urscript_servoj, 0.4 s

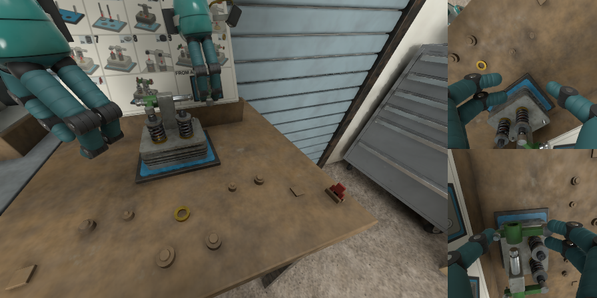R joints 90 34 -72 73 90 -96 -123, 506 -81 141, -10 -8 -99, -99 0 10, 64, tips 0 -44 145, 12 39 140, -12 36 138. L joints 77 47 -62 114 84 -96 -50, 385 99 137, -1 1 -100, 65 76 0, 51, tips 0 39 139, 12 -32 134, -12 -25 131. Torso joints 485. Base. Head -17 40. Camera 190 -25 252, 73 -23 -64, -29 -96 0
servoj([1.5648, 0.5882, -1.2588, 1.2712, 1.5774, -1.6669, -2.1516]) # right
rq_move(126) # right
set_thumb([0.000, -0.044, 0.145]) # right
set_index([0.012, 0.039, 0.140]) # right
set_middle([-0.012, 0.036, 0.138]) # right
servoj([1.3442, 0.8172, -1.0901, 1.9825, 1.4592, -1.6783, -0.8722]) # left
rq_move(152) # left
set_thumb([0.000, 0.039, 0.139]) # left
set_index([0.012, -0.032, 0.134]) # left
set_middle([-0.012, -0.025, 0.131]) # left
set_torso([0.485])
set_base([0.000, 0.000, 0.0000])
set_head([-0.2980, 0.6964])

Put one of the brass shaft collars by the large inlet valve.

servoj([1.5778, 0.5841, -1.2782, 1.2679, 1.5885, -1.6545, -2.1477]) # right
rq_move(156) # right
set_thumb([0.000, -0.034, 0.144]) # right
set_index([0.012, 0.030, 0.138]) # right
set_middle([-0.012, 0.030, 0.137]) # right
servoj([1.1725, 0.9545, -1.1138, 2.2798, 1.3469, -1.6333, -0.1212]) # left
rq_move(187) # left
set_thumb([0.000, 0.026, 0.129]) # left
set_index([0.012, -0.023, 0.131]) # left
set_middle([-0.012, -0.024, 0.130]) # left
set_base([0.000, 0.000, 0.0002])
set_head([-0.2960, 0.6964])
